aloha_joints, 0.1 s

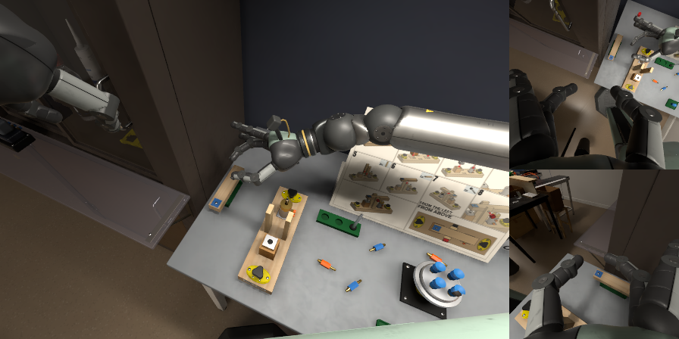R joints 77 55 -93 114 -20 23 151, 487 1 228, 1 93 -37, 100 1 7, 31, tips 0 -26 145, 23 102 129, 0 23 147, -23 102 129. L joints 166 44 -103 137 -78 41 -99, 368 175 479, 42 0 -91, -20 -98 -9, 50, tips 0 35 145, 23 -99 132, 0 -33 146, -23 -102 129. Torso joints 796. Base. Camera 130 -6 666, 61 -6 -79, -9 -100 0
[2.894, 0.772, -1.799, 2.395, -1.369, 0.715, -1.732, 0.40, 0.000, 0.035, 0.145, 0.023, -0.099, 0.132, 0.000, -0.033, 0.146, -0.023, -0.102, 0.129, 1.341, 0.959, -1.627, 1.990, -0.357, 0.394, 2.628, 0.25, 0.000, -0.026, 0.145, 0.023, 0.102, 0.129, 0.000, 0.023, 0.147, -0.023, 0.102, 0.129, 0.796, 0.000, 0.000, 0.000]

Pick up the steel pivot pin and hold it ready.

[2.895, 0.772, -1.799, 2.396, -1.369, 0.716, -1.731, 0.40, 0.000, 0.035, 0.145, 0.023, -0.103, 0.129, 0.000, -0.034, 0.147, -0.023, -0.102, 0.129, 1.447, 1.032, -1.668, 2.039, -0.520, 0.384, 2.437, 0.21, 0.000, -0.023, 0.144, 0.023, 0.103, 0.128, 0.000, 0.019, 0.146, -0.023, 0.103, 0.130, 0.796, 0.000, 0.000, 0.000]
